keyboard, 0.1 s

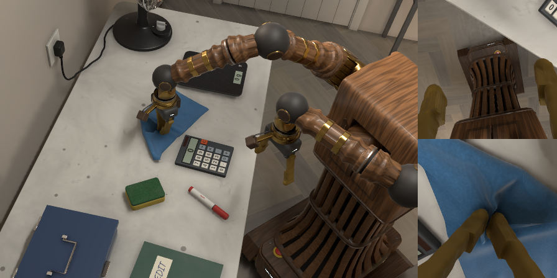R -21 1207 1030, 0 100 0, -50 0 86, 2. L 266 1046 797, 0 100 0, -57 0 82, 100. Camera 1965, 7 77 64, 100 -10 0

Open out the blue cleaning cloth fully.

R> a9 r15 s4 e2 x2
